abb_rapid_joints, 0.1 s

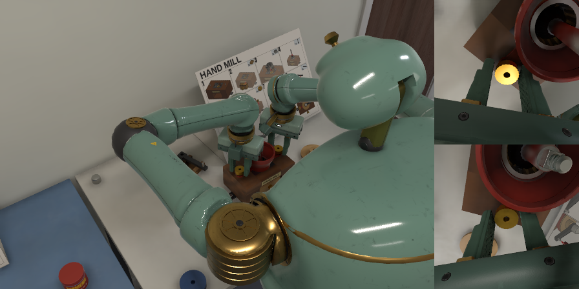R joints 77 29 -74 105 114 -122 -14, 459 -103 898, 0 1 -100, 78 62 1, 31. L joints 100 18 -103 102 116 -93 61, 440 35 898, 0 1 -100, -78 -62 -1, 31. Torso joints 295. Base. Camera -238 424 1731, 66 -31 -69, -45 -89 -2
T_ROB_R: MoveAbsJ [76.5,28.9,-74.5,105.3,114.0,-122.0,-14.4], vmax, fine, tool0;
T_ROB_R: g_MoveTo 31.4;
T_ROB_L: MoveAbsJ [99.9,17.7,-103.2,102.0,115.5,-92.7,60.8], vmax, fine, tool0;
T_ROB_L: g_MoveTo 31.4;
Set_torso [294.5];
Set_base [0.0,0.0,0.0];

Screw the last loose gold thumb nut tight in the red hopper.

T_ROB_R: MoveAbsJ [76.5,28.7,-74.5,105.4,113.6,-122.4,-19.4], vmax, fine, tool0;
T_ROB_R: g_MoveTo 26.4;
T_ROB_L: MoveAbsJ [100.6,17.6,-104.0,102.0,115.8,-91.8,65.9], vmax, fine, tool0;
T_ROB_L: g_MoveTo 26.4;
Set_base [0.0,0.1,0.0];
